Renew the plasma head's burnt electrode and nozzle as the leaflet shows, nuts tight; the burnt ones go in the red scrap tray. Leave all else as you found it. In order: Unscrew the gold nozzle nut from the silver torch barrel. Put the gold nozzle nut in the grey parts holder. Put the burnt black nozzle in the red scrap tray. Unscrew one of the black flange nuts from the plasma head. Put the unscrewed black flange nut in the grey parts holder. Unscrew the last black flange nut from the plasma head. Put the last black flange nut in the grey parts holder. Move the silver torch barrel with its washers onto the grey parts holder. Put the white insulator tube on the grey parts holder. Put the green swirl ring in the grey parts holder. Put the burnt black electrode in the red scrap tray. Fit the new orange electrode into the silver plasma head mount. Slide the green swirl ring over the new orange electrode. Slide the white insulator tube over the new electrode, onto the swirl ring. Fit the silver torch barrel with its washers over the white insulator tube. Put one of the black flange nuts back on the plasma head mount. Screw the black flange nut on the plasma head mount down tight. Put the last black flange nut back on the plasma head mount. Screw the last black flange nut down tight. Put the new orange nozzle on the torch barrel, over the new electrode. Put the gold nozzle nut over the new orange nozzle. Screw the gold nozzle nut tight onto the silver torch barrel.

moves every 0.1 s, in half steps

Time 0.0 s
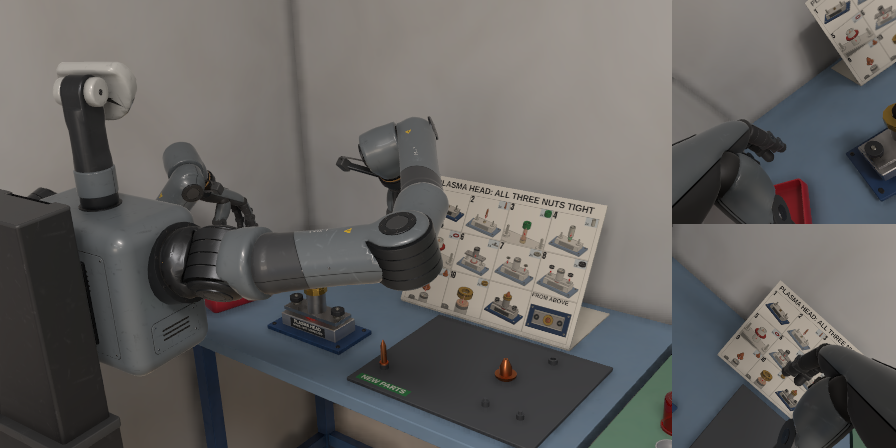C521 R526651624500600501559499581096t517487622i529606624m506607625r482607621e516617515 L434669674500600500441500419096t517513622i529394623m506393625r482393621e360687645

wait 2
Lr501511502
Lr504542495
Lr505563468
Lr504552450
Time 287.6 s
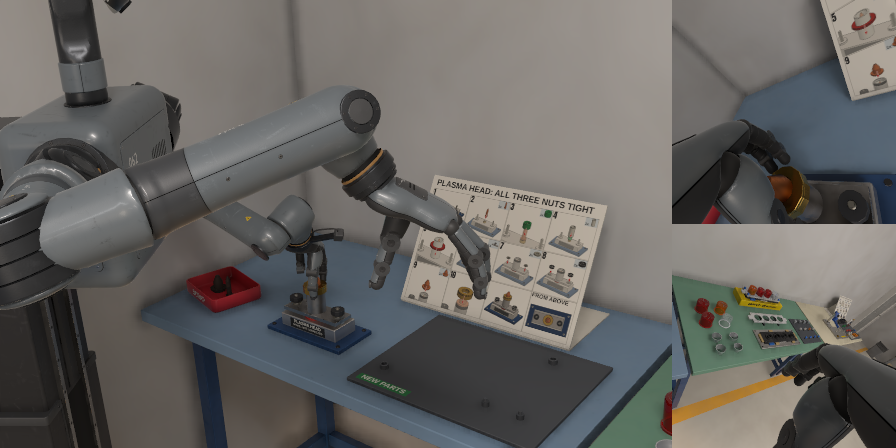C521 R520608474501600500600499490096t517487622i529606623m506607625r482607621e421573427 L479691654501600501490501401063t517493624i527414625m506414625r487460566e396622668

L494498501t500499500
hold
L497498508500502500500
R504502500 L479494538500512500500
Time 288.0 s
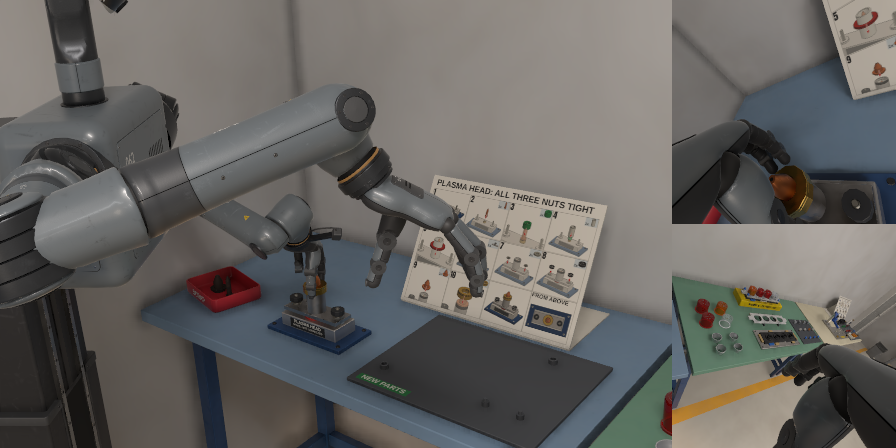C521 R519607474501600500600499490096t517487622i529606623m506607625r482607621e421573427 L477691655502600501489501401062t517493624i527414625m506414625r487460566e395622668

L461490568500526500500
L481492568500532500500e461414525
L517494555500532498500t501493501e497442522
R500498502 L546498538500532500500t502493501
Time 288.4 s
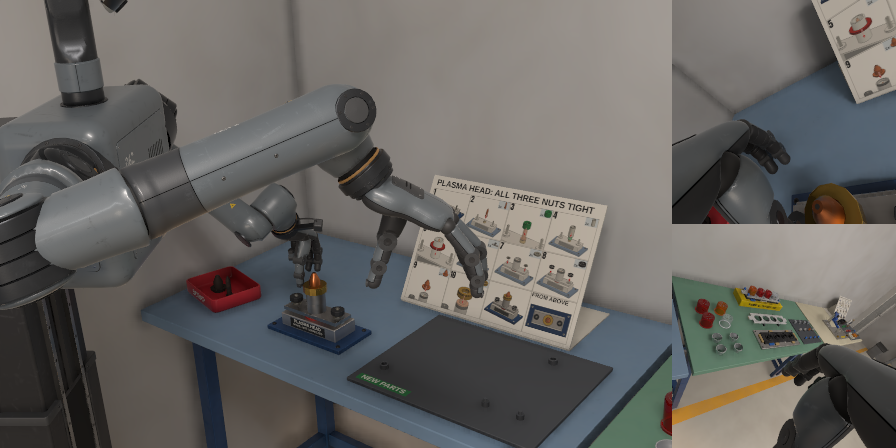C521 R519607474501600500600499490096t517487622i529606623m506607625r482607621e422573427 L474689668502600500468501405065t514496623i527414625m506414625r487460566e388606673

L556500523500532500500
L562500502500532498500t504495500
L559500479500530500500t505498500
L547500460500530500500t506501500e539502509
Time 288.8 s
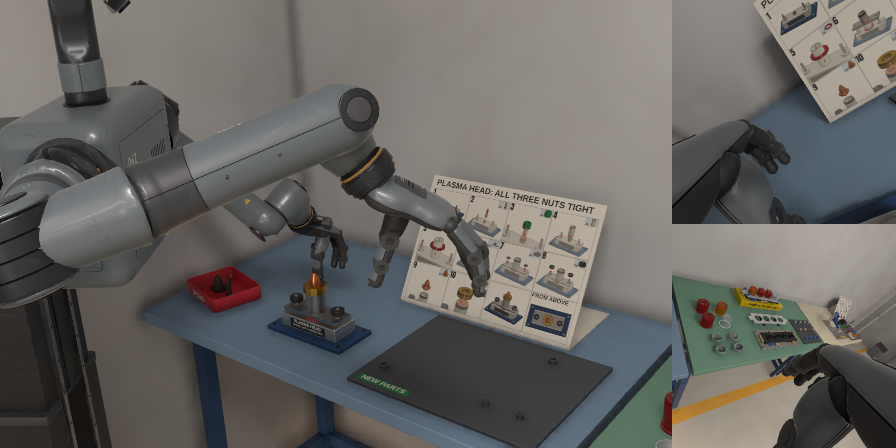C521 R520607474501600500600499490096t517487622i529606623m506607625r482607621e421573427 L487689669501600500446500416057t516488624i527414625m506414625r487460566e394604676

R498500498 L533500450500528498500t503503500e530502506
L509500447500518498500t501505500
L488500452t499505500
R500500502 L468500464498500500500t498506500
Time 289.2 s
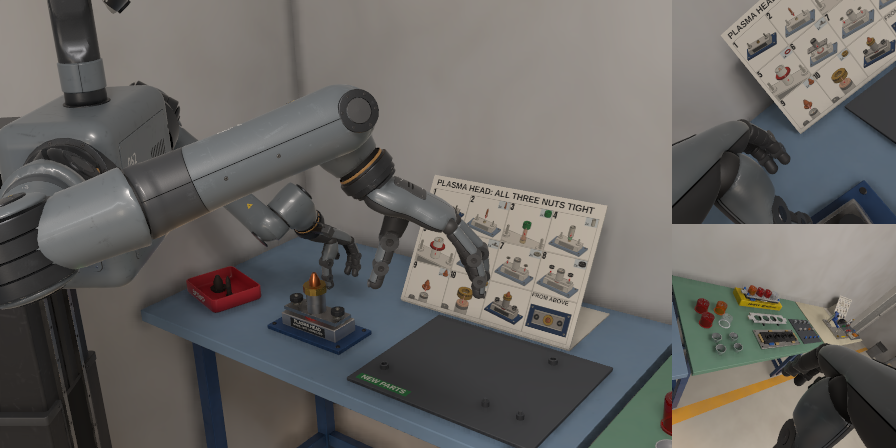C521 R520607474501600500600499490096t517487622i529606623m506607625r482607621e421573427 L491689658502600501434502424058t520488624i527414625m506414625r487460566e398606676

L454502478498498502500t496506500
L445502501500486500500t496505500e468486496
L441502521500474500500t494505499e463490491
L449502540500468500500t494501499e463496489
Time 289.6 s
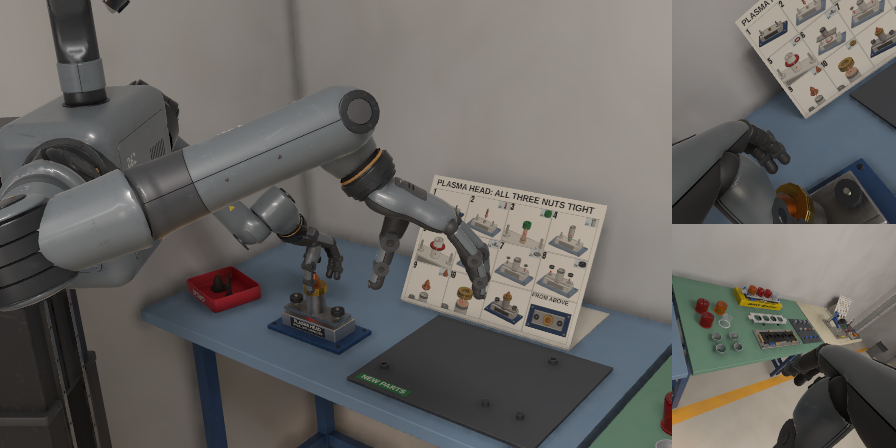C521 R520607473501600500599499490096t517487622i529606623m506607625r482607621e422573427 L480689657502600500442501418067t518497624i527414625m506414625r487460566e391604675

L463502552500468500500t496498500
L481502554502468502500t498496500
L494500546502468502500t500495500
R500500496 L487500508500468500500t502496500
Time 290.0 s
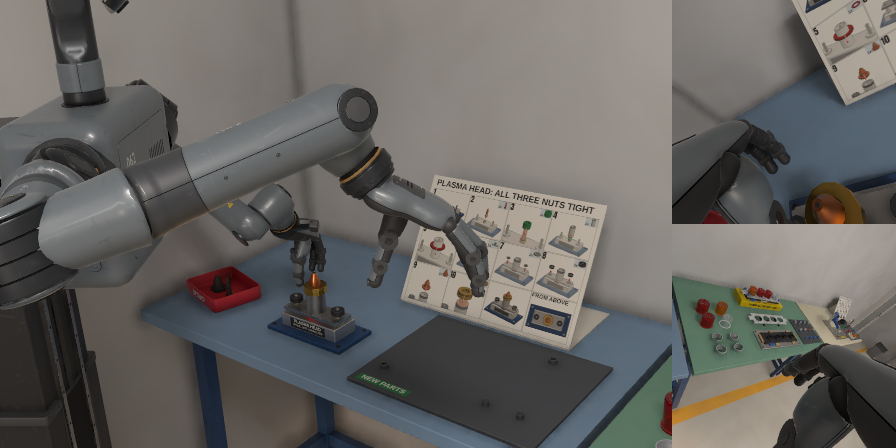C521 R520607474501600500600499490096t517487622i529606623m506607625r482607621e422573427 L475689668501600500464500407064t514494623i527414625m506414625r487460566e386605673

L476502469500468500500e500534488
L504504438502468500500t502500501
R498500500 L537508426502472500500
L541506449500482500500
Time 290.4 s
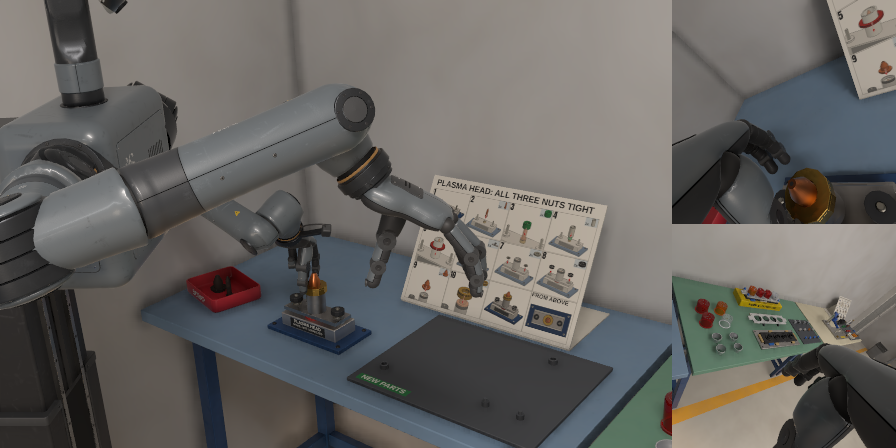C521 R519607474501600500600499490096t517487622i529606623m506607625r482607621e421573427 L475690657502600501487501401063t515493624i527414625m506414625r487460566e392619669

L521504480t502499500
Lt501499500
hold
hold
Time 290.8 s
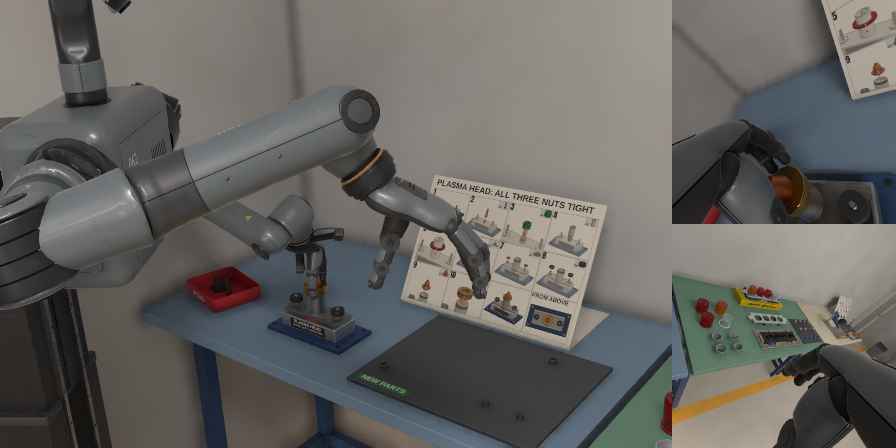C521 R520607474501600500600499490096t517487622i529606623m506607625r482607621e421573427 L478691654501600500490500400062t517492624i527414625m506414625r487460566e395622668

L498498500
Lt500495500i499505500m500506500
Lt500490500i499511500m500511500
Lt500489500i499512500m500512500
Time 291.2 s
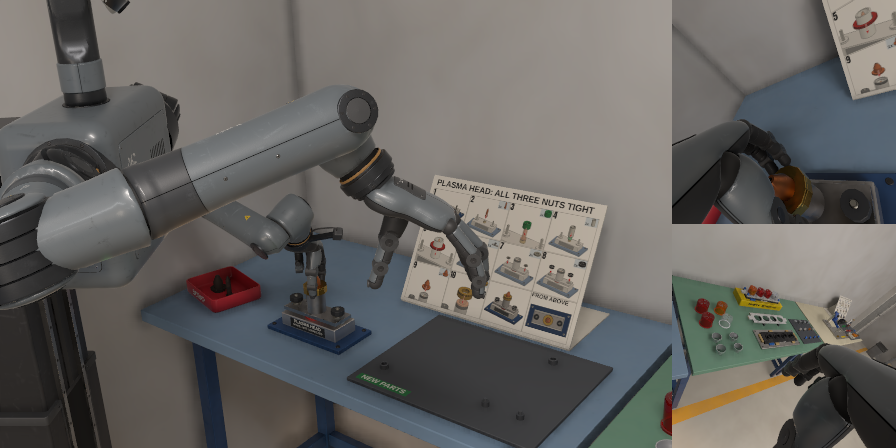C521 R520607474501600500600499490096t517487622i529606623m506607625r482607621e421573427 L478691654502600500490500400053t517488624i527419625m506419625r487460566e395622668

Lt500490500i499511500m500511500
Lt500497499i500502499m500502499
Lt501485497i500507498m500507497r500500498
Lt502473493i499512497m500512495r500500497
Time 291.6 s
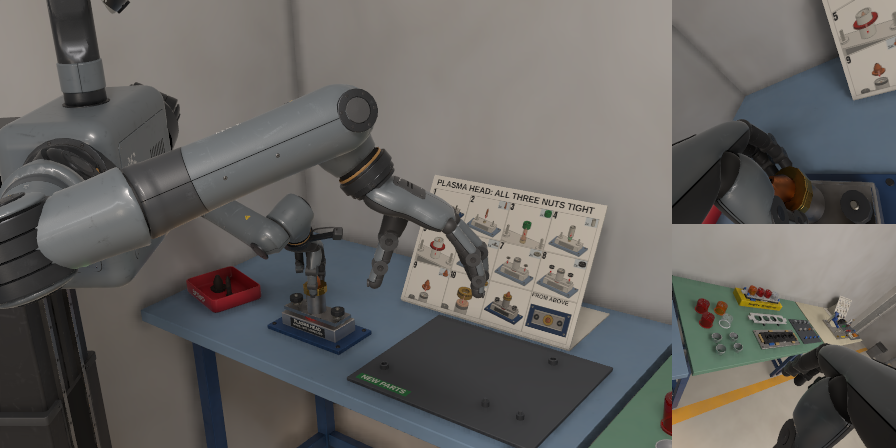C521 R520607474501600500600499490096t517487622i529606623m506607625r482607621e421573427 L478691654502600500490500401045t517485624i526423624m506423625r487460566e395622668

Lt502470492i499515497m500514495
Lt502469492i499517497m500517495r500500497
Lr500500497
hold
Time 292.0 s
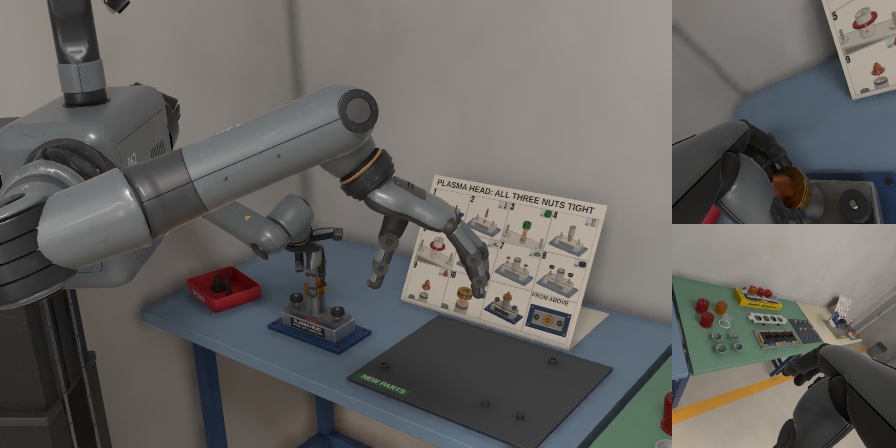C521 R520607474501600500600499490096t517487622i529606623m506607625r482607621e421573427 L478691654502600500490500401043t517483623i526424624m506424624r487460562e395622668

Lr500500497
hold
L498498500500506500500
L498498500500516500500r500499498
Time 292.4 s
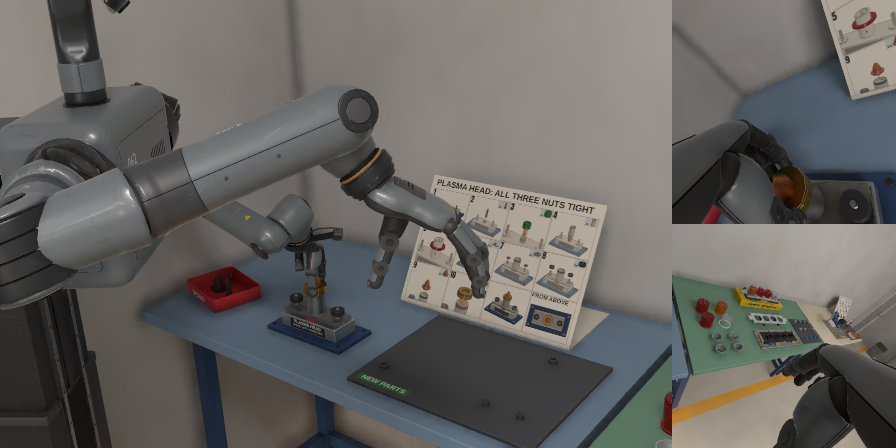C521 R520607474501600500600499490096t517487622i529606623m506607625r482607621e421573427 L478691654502600500488500401043t518483623i526424624m506424624r487460559e395622668

L498498500500532500500
L500498500500546500500e489440527
L498498500500548500500t501469492r500499499
L498498500500540500500
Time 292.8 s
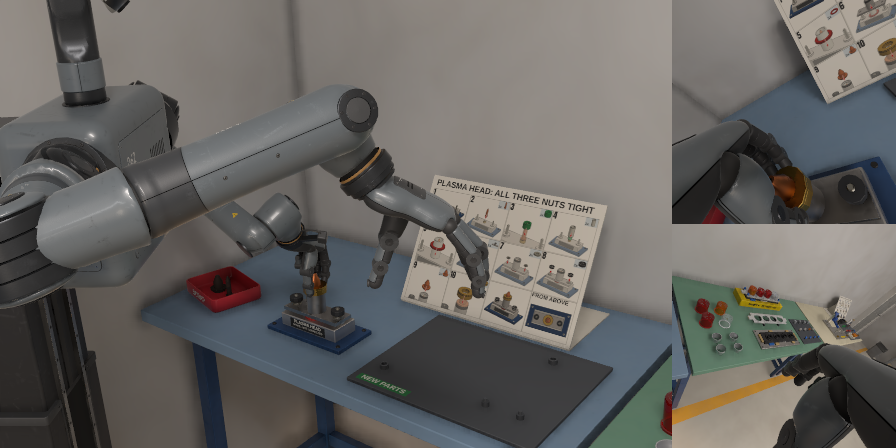C521 R520607474501600500600499490096t517487622i529606623m506607625r482607621e421573427 L478691654501600500460500408043t519483624i526424625m506424624r487458557e393611673

L500498498500526500500
hold
Lt498469492r500499499
hold
hold
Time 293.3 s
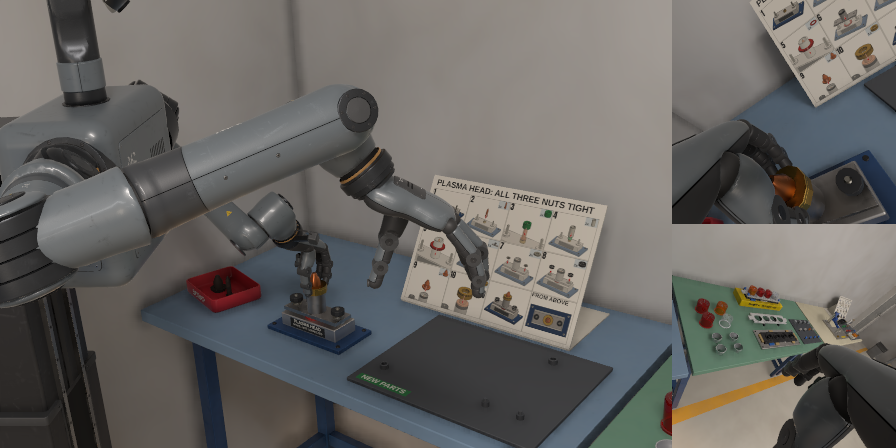C521 R520607474501600500600499490096t517487622i529606623m506607625r482607621e421573427 L478691654501600500451500413043t520483624i526424625m506425624r486457556e392608674

L500498498500516498500
L500498500500528498500e499460512
L498498500500532500500t497469492m500515496
L498498500500530500500
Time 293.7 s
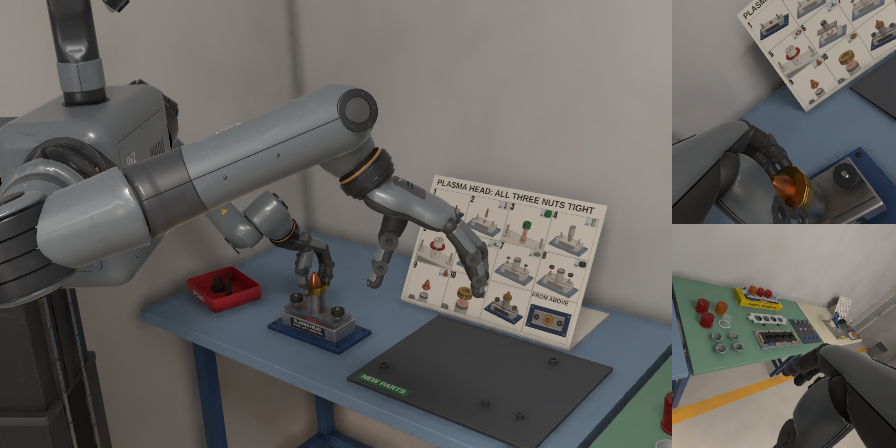C521 R519607474501600500600499490096t517487622i529606623m506607625r482607621e421573427 L478691655501600500439501421043t520483624i526424625m506425624r486457556e391602676

L500498498500520500500
hold
hold
Lt495469491
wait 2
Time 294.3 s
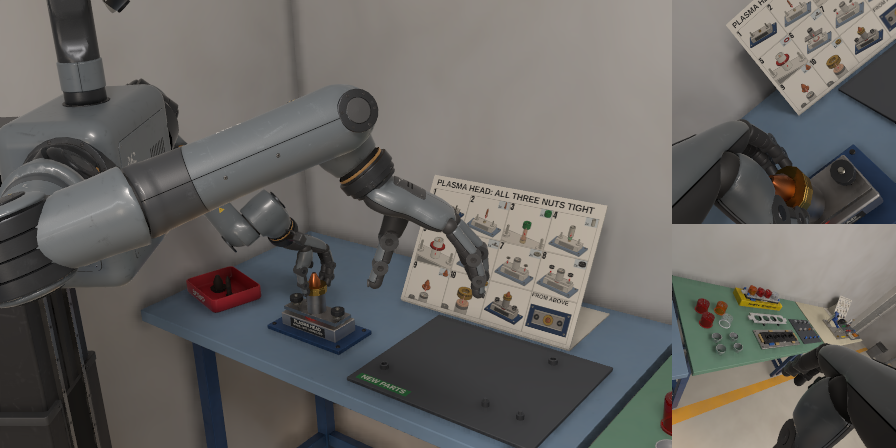C521 R520607474501600500600499490096t517487622i529606623m506607625r482607621e421573427 L478691654501600500433501425043t520483624i526424625m506424625r486457556e391600676

hold
hold
L498498500500516500500t494469491
L498498500500526500500
L500498498500530500500e503462508
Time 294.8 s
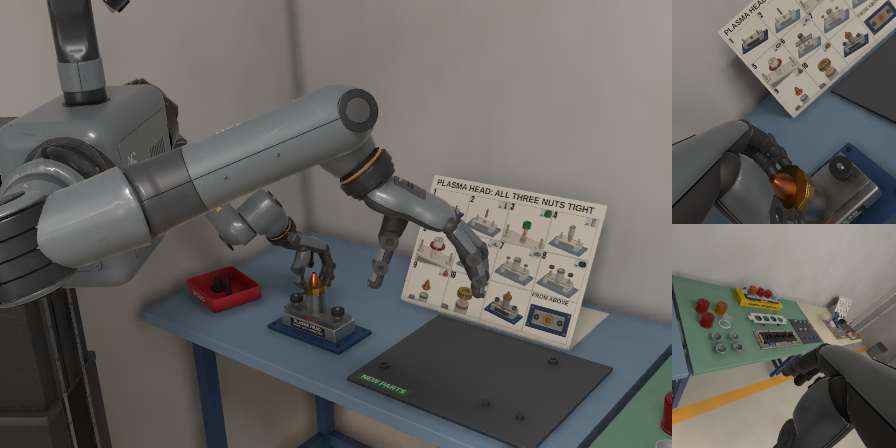C521 R519607474501600500600499490096t517487622i529606623m506607625r482607621e421573427 L477691655501600500426501433042t514482623i526423625m506425625r486457556e391597676

L500498496500528500500
L503498494500518500500
Lt501471492i499520496
hold
hold
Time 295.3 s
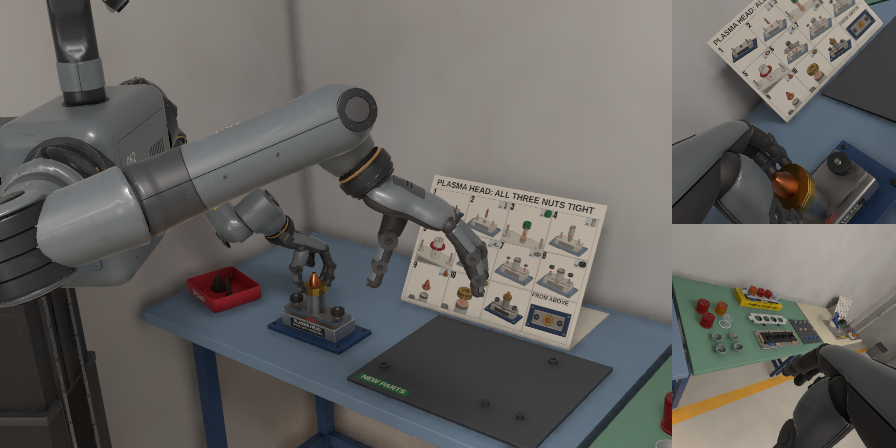C521 R519607474501600500600499490096t517487622i529606623m506607625r482607621e421573427 L477691655501600500420501440042t515483623i526422625m506426625r486457556e391593677

Lt501478495i499515498m500510497
Lt500492499i500505499m500504499
Lt500501500i500499500m500499500
Li500499500m500499500
L503498494t500501500i500498500m500499500
Lt500501500i500498500m500499500
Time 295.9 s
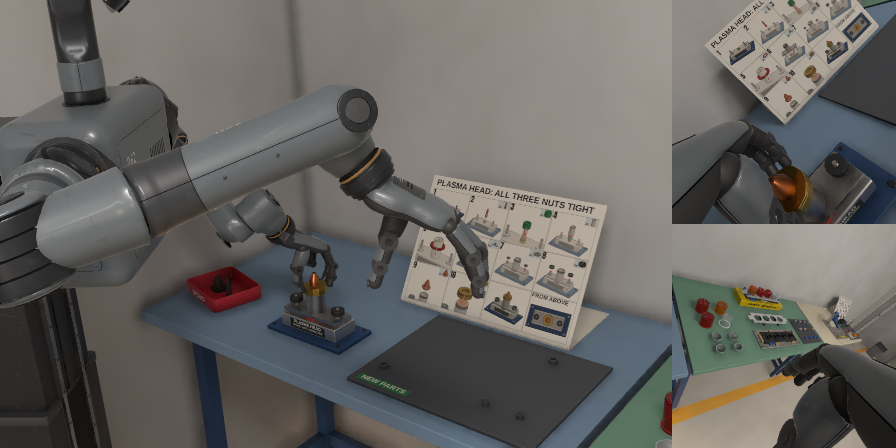C521 R519607474501600500599499490096t517487622i529606623m506607625r482607621e421573427 L478691654501600500419501441048t514485623i527420625m506422625r486457556e392593677

L498498498500502500500t501506500i500495500m500495500r500501502
R500500502 L498500500t502510500i501492500m500490499r500501505
Lt502507500i501494500m500490499r500501505
Li500499500m500495500r500501505
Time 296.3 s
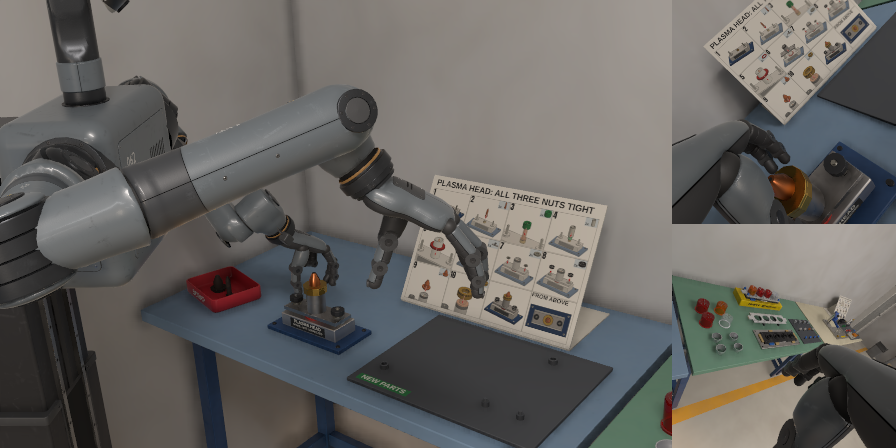C521 R519607474501600500599499490096t517487622i529606623m506607625r482607621e421573427 L478691654501600500419501442064t516493623i527413625m506413624r487458561e392593677

Lt501500500i500501500m500499500r500501505
Lm500502500r500501505
hold
hold
hold
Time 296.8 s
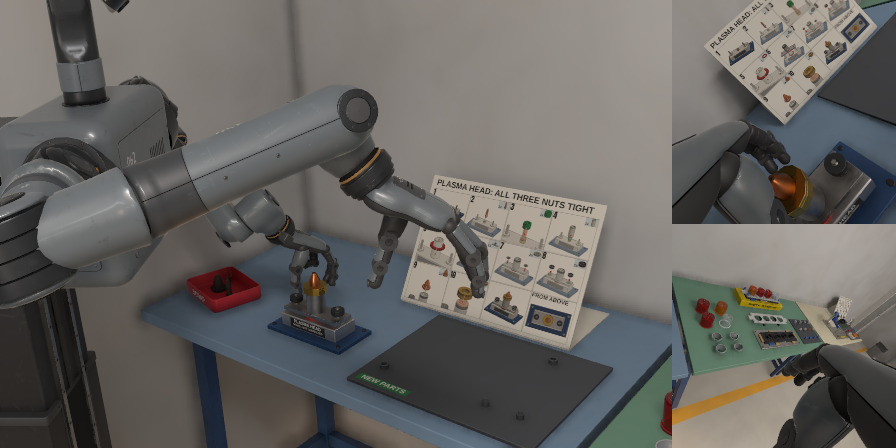C521 R520607474501600500600499490096t517487622i529606623m506607625r482607621e421573427 L478691654501600500419501442063t517493623i527414625m506414624r487459566e391593677

hold
hold
R500500498 L502500500
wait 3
L500486500t500505500i501495500m500494500
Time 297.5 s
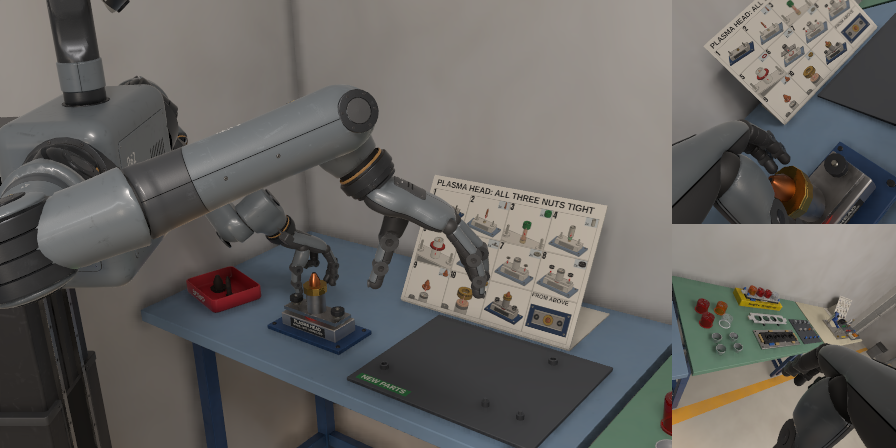C521 R520607474501600500600499490096t517487622i529606623m506607625r482607621e421573427 L478691654501600500419501442063t517493623i527414625m506414624r487459566e391593677

L500468500t500508500i501491500m500491500
L500452498
L505446493500498500500
L525448479500492500500i500499500e504506500
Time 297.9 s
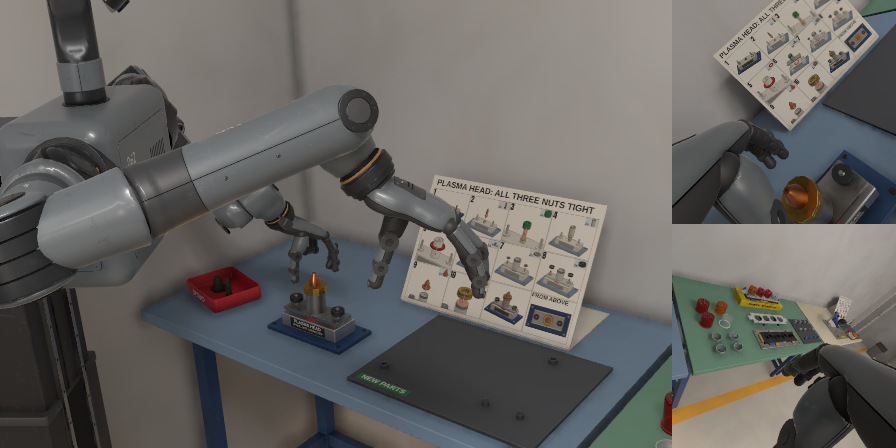C521 R520607474501600500600499490096t517487622i529606623m506607625r482607621e421573427 L478681654501600500419501441079t516500623i528405625m506405624r487459566e390587677

L545458463500486500500e537526509
L554460456500484500500
L556460455500484500500
L556458453500482500500
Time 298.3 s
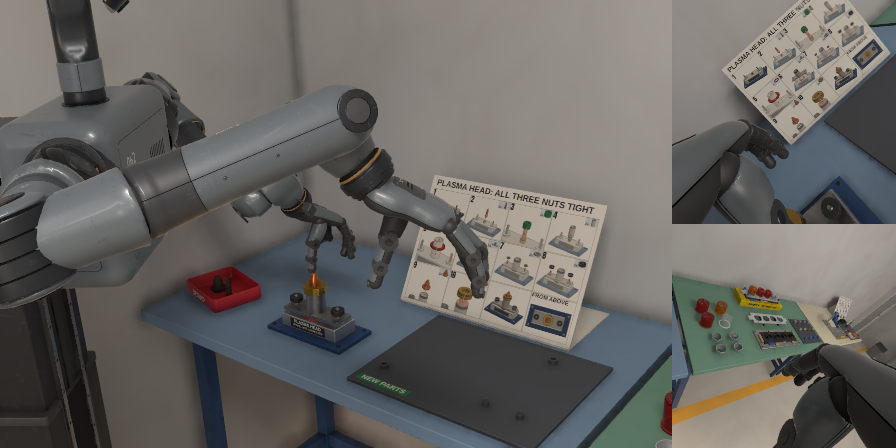C521 R520607474501600500600499490096t517487622i529606623m506607625r482607621e421573427 L489672645502600500427501432080t516501623i528405625m506405624r487459566e401592679

L554460454500482500500
L541468465500488500500
L527478475500492500500e545522496
L514490488
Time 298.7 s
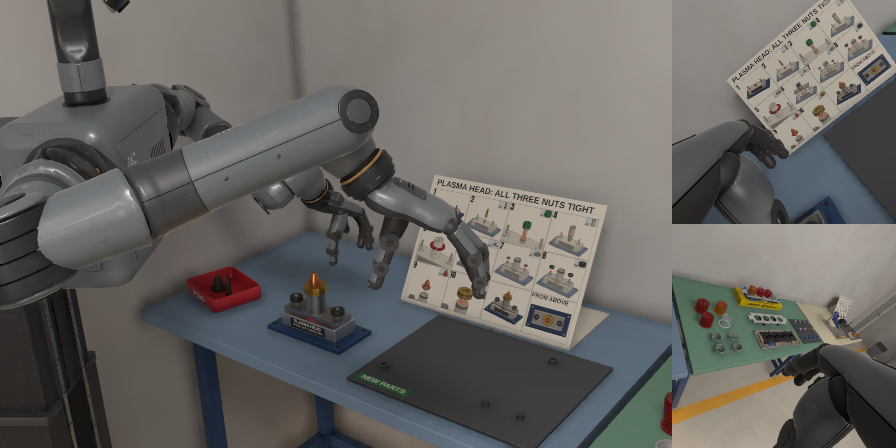C521 R520607474501600500600499490096t517487622i529606623m506607625r482607621e421573427 L498665637502600500434501425080t516501623i528405625m506405624r487459566e415599679

hold
L500500500
hold
hold
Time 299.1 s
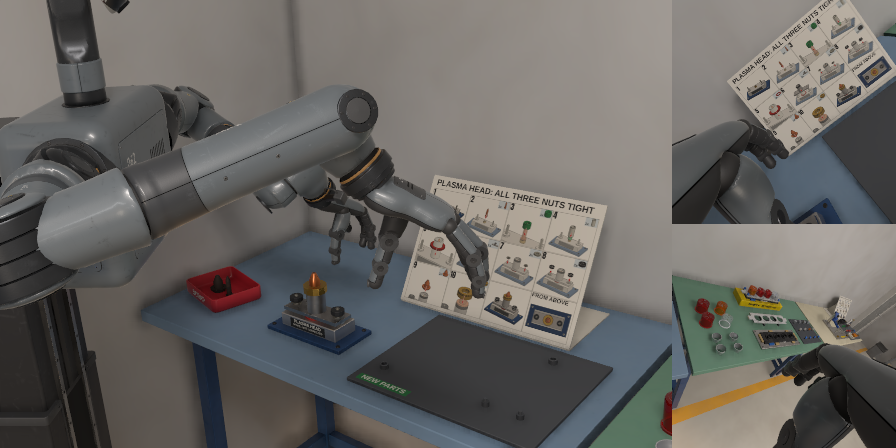C521 R520607474501600500600499490096t517487622i529606623m506607625r482607621e421573427 L499665636502600500435501424080t516501623i528405625m506405624r487459566e416599679

hold
hold
hold
hold
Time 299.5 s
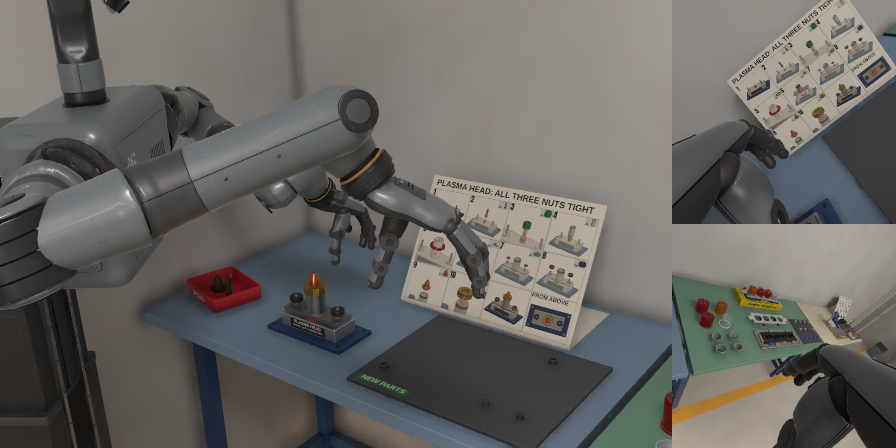C521 R520607474501600500600499490096t517487622i529606623m506607625r482607621e421573427 L499665636502600500434501424080t516501623i528405625m506405624r487459566e416599679

hold
hold
hold
hold
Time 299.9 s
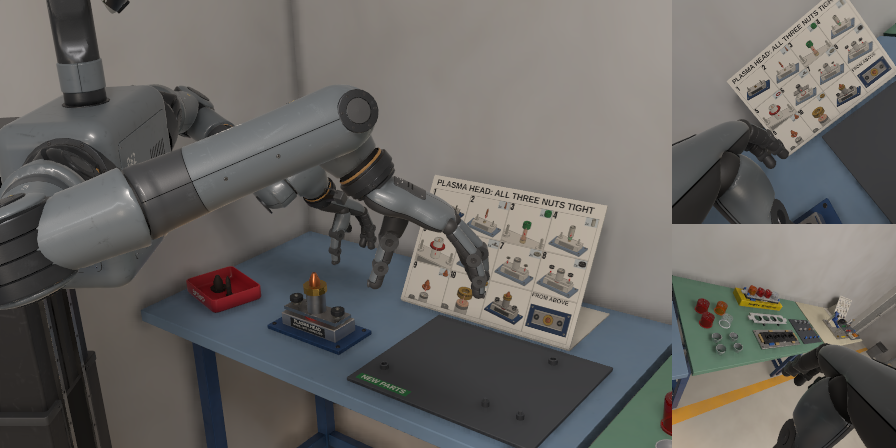C521 R520607474501600500600499490096t517487622i529606623m506607625r482607621e421573427 L499665636502600499434501424080t516501623i528405625m506405624r487459566e416599679

done
